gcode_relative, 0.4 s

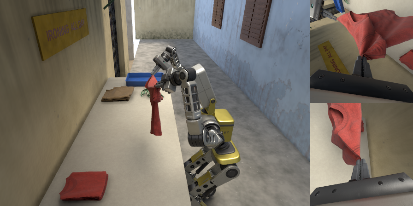R 392 -161 457, 62 45 -65, 69 10 72, 2. L 374 196 516, 58 -66 -48, 25 70 -67, 3. Base. Camera 428 1203 923, -3 -89 -45, -100 4 -1

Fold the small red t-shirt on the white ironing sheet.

T1 G91 G1 X-7.9 Y-10.7 Z28.0 A-0.9 B-9.2 C-8.0 S5.6
T2 G91 G1 X2.3 Y2.9 Z-9.9 A5.1 B-2.5 C2.9 S5.3
